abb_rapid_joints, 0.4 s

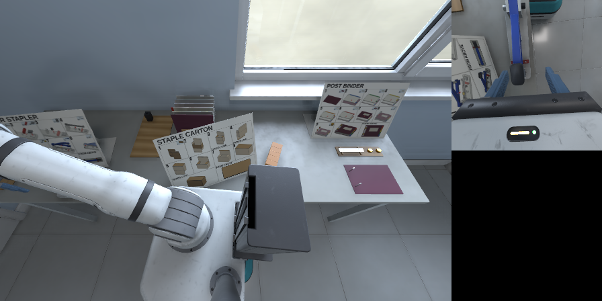R joints 8 52 67 -3 77 169, 676 -97 201, -27 -1 -96, -7 100 1, 70. Torso joints 556. Base. Head -85 58. Camera -70 81 793, 5 -53 -85, -100 -9 0
MoveAbsJ [7.9,52.2,66.5,-3.0,76.6,169.2], vmax, fine, tool0;
g_MoveTo 69.8;
Set_torso [556.1];
Set_base [0.0,0.0,0.0];
Set_head [-85.0,57.9];

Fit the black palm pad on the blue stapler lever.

MoveAbsJ [3.5,48.3,71.4,-4.0,75.1,165.7], vmax, fine, tool0;
g_MoveTo 89.4;
Set_base [-0.1,0.0,0.0];
